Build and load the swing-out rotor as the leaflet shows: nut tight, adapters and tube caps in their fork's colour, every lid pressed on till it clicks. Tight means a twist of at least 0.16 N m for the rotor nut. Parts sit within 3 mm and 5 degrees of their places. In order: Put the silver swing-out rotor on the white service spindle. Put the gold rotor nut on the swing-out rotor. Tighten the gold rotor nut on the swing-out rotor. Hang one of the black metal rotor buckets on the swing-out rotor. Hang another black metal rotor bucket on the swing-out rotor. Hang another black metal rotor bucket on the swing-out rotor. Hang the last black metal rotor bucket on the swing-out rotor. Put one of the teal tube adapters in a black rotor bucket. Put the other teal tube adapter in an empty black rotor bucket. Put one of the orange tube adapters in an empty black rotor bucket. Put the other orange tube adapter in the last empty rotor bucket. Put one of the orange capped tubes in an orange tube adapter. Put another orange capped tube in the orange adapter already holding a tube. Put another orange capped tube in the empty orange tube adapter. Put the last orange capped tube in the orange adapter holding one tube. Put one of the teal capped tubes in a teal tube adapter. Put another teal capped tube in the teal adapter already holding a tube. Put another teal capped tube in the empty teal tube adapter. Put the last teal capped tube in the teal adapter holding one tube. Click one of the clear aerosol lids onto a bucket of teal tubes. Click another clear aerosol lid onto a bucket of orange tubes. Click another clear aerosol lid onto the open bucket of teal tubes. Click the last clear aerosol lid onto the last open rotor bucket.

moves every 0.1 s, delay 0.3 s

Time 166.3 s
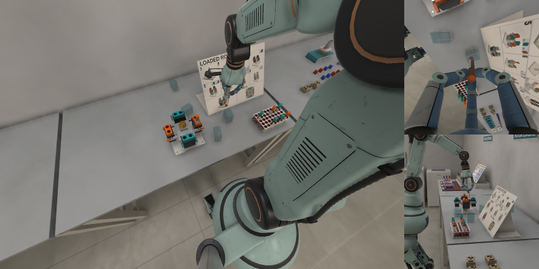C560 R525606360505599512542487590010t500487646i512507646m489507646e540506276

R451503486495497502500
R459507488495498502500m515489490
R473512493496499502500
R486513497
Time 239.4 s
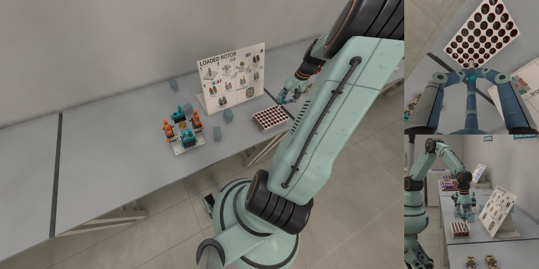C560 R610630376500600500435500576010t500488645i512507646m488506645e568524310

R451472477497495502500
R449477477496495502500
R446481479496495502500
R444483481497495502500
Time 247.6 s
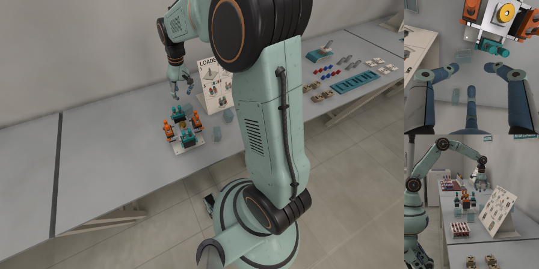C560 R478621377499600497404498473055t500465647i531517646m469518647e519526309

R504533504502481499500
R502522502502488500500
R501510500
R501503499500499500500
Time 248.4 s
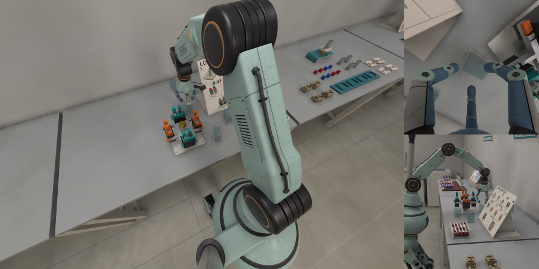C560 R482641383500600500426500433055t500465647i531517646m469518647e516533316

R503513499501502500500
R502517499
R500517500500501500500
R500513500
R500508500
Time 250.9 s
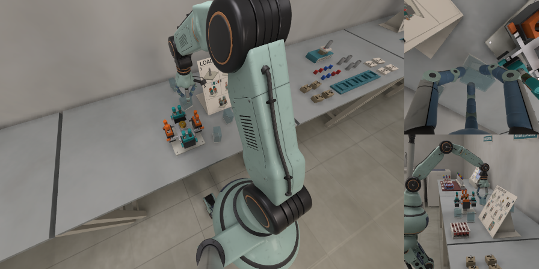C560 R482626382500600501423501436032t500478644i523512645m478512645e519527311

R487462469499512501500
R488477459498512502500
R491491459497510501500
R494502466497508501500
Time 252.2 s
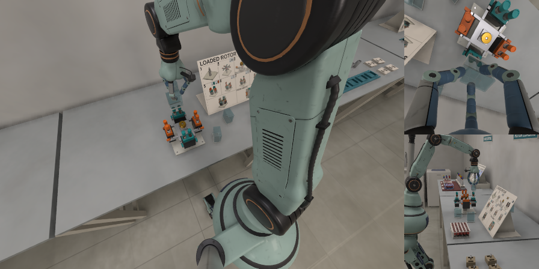C560 R475604359497600499408497461032t500479644i523512645m478512645e524514292

R500502500
R500505499500501500500
R500513499
R500519500
R500522500
R500520500
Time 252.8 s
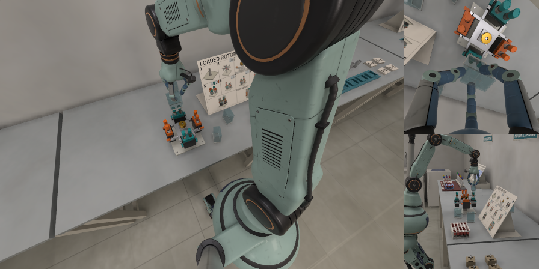C560 R474607359497600499408497462032t500479644i523512645m478512645e524515293

R500515500t500523487i463483475
R500508500
R500504500
hold
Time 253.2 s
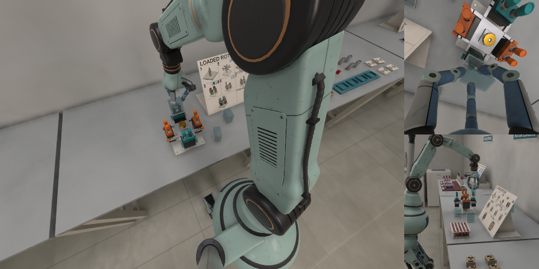C560 R474615359497600499408497462032t500479644i523512645m478512645e522516295

hold
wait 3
R500502499
R500504499
R500505500
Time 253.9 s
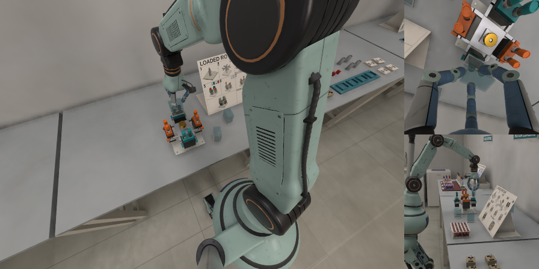C560 R474616359497600499408497462032t500479644i523512645m478512645e522517295

R500505500t500522488i463483474m537483474
R500505500
R500504500
hold
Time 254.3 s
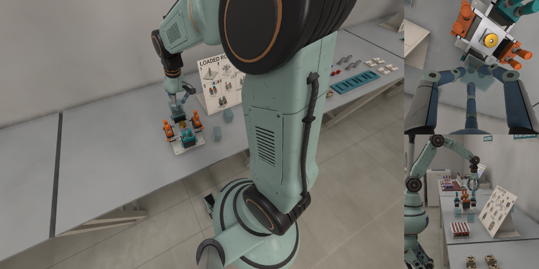C560 R474618359497600499408497462032t500479644i523512645m478512645e522517296

hold
R500500500
R500502500
R500504500
R500505500
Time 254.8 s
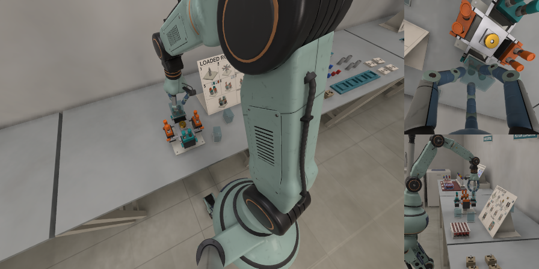C560 R474620359497600499408497462032t500479644i523512645m478512645e521517296

R500506500
R500506500
R500506499
R500508499
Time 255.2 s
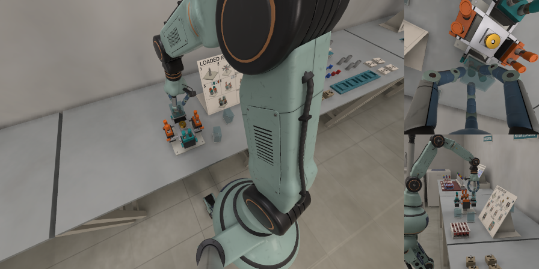C560 R474622359497600499408497462032t500479644i523512645m478512645e521518297

R499510499t500521489i462484474m537484474
R499512500
R499514500t500524486i466481477m535481476
R499500500500500500500
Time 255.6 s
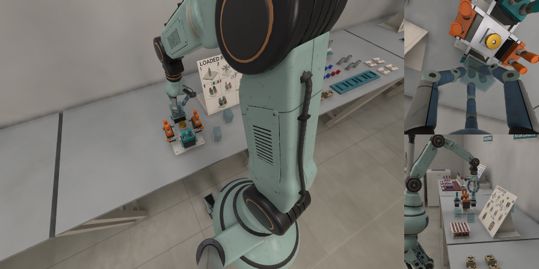C560 R474622359497600499408496462032t500479644i522512645m478512645e520518297

hold
R499502500
hold
hold
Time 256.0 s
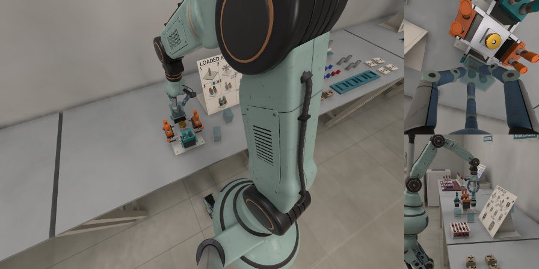C560 R474622359496600499408496462032t500479644i523512645m478512645e521518297

hold
R500500500
hold
hold
hold
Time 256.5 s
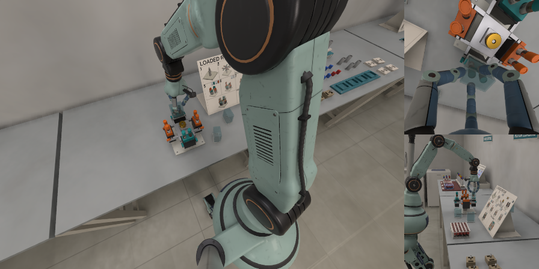C560 R474622359496600499408496461032t500479644i523512645m478512645e521518297

R500500500
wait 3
Rt500522489i468484480m532483479
R500501500t500510496i484492493m516491493
Rt500499500i500500501m500500501
R500502500t500498500i502501500m498501500
Rt500496500i503502500m497502500
Rt500492501i505504500m494504500
Rt500490502i506505501m494505501
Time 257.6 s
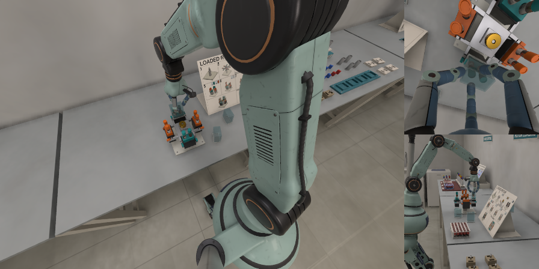C560 R474622359496600499408496462034t500477644i524512645m477512646e521518297

Ri504504501
Rt500496501i502502501
Rt500498501
hold
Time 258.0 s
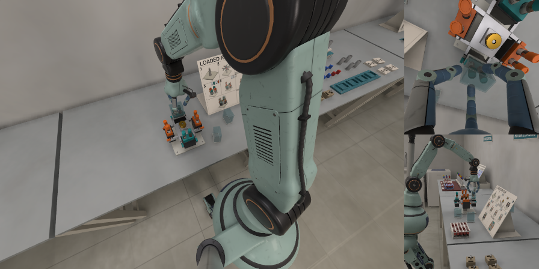C560 R474622359496600499408496462051t500468646i530517646m470516646e521518297

R500499500
R500498500
R500497500
R500496500
R500495499
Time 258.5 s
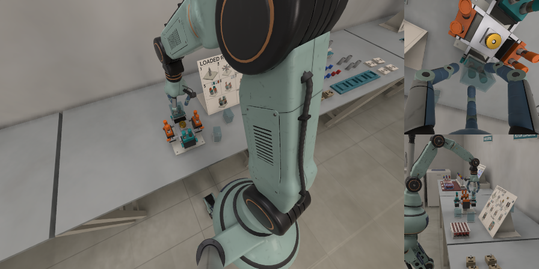C560 R474622359496600499408496462055t500465647i531518647m469518647e521518297

R500494499
R502488499499502500500
R505481498499506499500
R513477494500516499500
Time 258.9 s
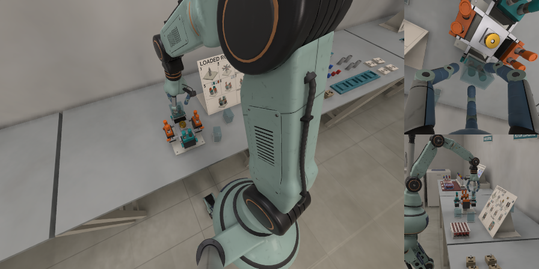C560 R474620358496600499408496462055t500465647i531518647m469518647e522517296

R522476489500527499500
R533482484499535499500
R541493481498538499500
R546505478498539499500
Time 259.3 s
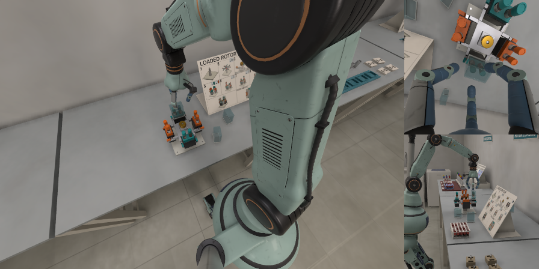C560 R480610356497600500401497485055t500465647i531518647m469518647e527513290

R550513476499539499500
R549520475499539499500
R547526476499540499500
R538533482499539498500
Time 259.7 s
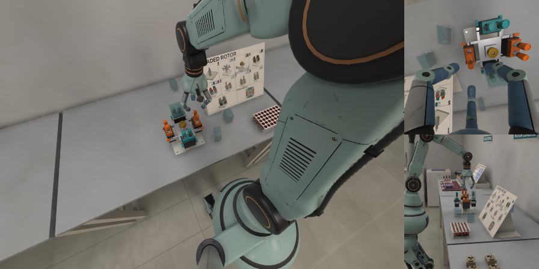C560 R497610347497600499407498536055t500465647i531518647m469518647e534508281

R530539486499539498500
R521541490499536498500
R514540493500533497500
R508532496500525498500
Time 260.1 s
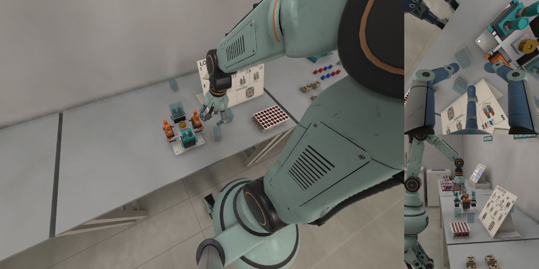C560 R517625337498600500450499587055t500465647i531518647m469518647e540506275

R505523497500516499500
R503513499500509499500
R501505500
hold
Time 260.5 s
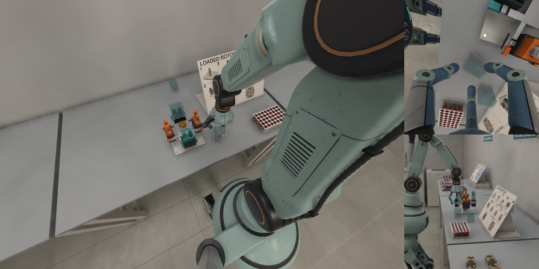C560 R522640335500600499487501599055t500465647i531518647m469518647e537509283

hold
hold
R500506500501501501500
R500512501
R500516501
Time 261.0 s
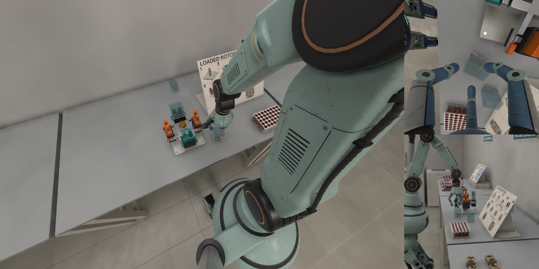C560 R522641335501600499489501599055t500465647i531518647m469518647e537509285

R500516501
R500513500
R500508499
hold
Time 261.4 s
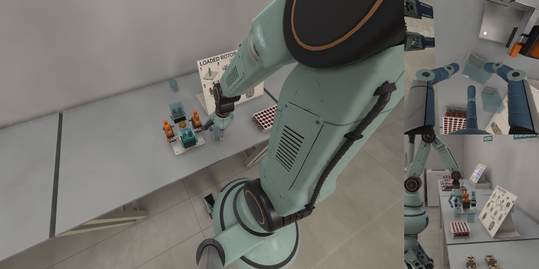C560 R522646335500600500490500600055t500465647i531518647m469518647e535511290

R500501500
hold
hold
Rt500506500i495497500m505497500
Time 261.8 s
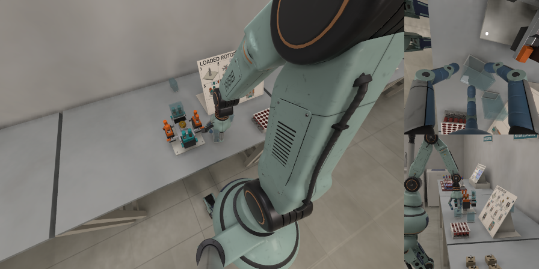C560 R522649335500600500490500600055t500465647i531518647m469518647e535512292

Rt500512500i489494500m511494500
Rt500513500m511494500
Rt500502500i495497500m505497500
Rt500505497i490495495m510495495
Rt500517491i476487486m524487486
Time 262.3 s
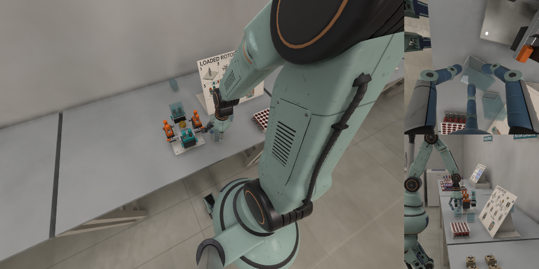C560 R522649335500600500490500600038t500475647i525514647m476514647e535512292

Rt500528484i465481475m535481475
Rt500527484i464481474m536481474
R500498500t500526485i465482475
R500489500t500525486i465482476m535482475
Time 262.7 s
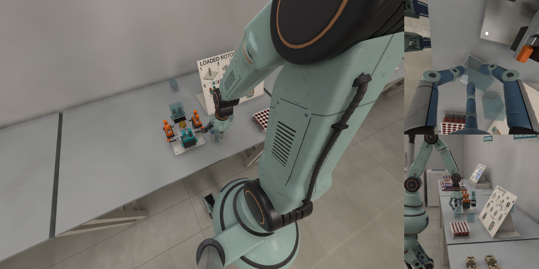C560 R522649335500600500490500600033t500478645i523512646m477511646e535512292

R500478500
R499466500
R497457501500499500500
R493450502500496499500
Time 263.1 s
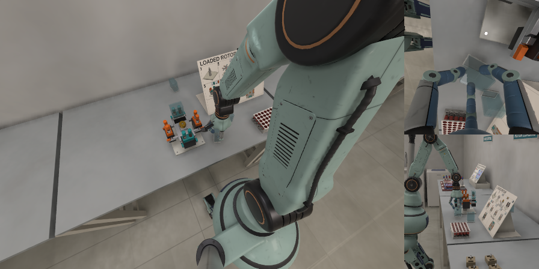C560 R522645335500600500490500600032t500478644i523512645m477511645e536510287

R489448503500494499500
R485447504501493498500
R480447505501492498500
R473454508500492498500
